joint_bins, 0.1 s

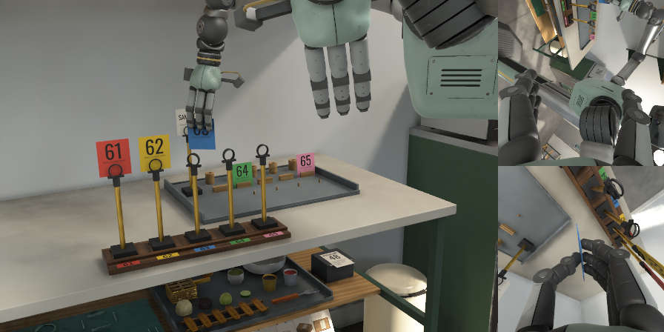R joints 107 33 -110 87 -71 11 47, 627 -182 286, 14 9 -99, -15 99 7, 0, tips 0 -7 144, 23 7 146, 0 7 146, -23 8 146. L joints 56 143 -61 129 -41 85 -132, 206 367 495, 11 -87 -47, 24 -44 87, 126, tips 0 76 145, 23 -74 147, 0 -74 147, -23 -74 147. Torso joints 895. Base. Camera 101 1000 527, 31 -91 -27, -95 -31 -3

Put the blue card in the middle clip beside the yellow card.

129 121 132 126 124 129 137 0 128 128 128 128 128 128 128 128 128 128 128 128 128 128 128 128 128 128 128 255 128 128 128 128 128 128 128 128 128 128 128 128 128 128 128 128
